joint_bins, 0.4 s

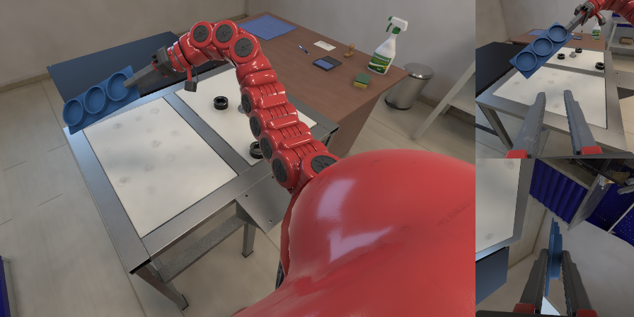R joints 55 28 -20 9 58 -31 4, 749 -168 309, 44 79 -43, -25 57 78, 20. L joints 72 28 -26 7 67 -33 117, 673 200 303, 31 -88 -35, -93 -36 9, 27. Torso joints 596. Camera 145 -48 667, 50 -40 -77, -62 -78 0

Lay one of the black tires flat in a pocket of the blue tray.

129 130 114 118 145 130 161 0 128 127 128 128 127 128 127 86 130
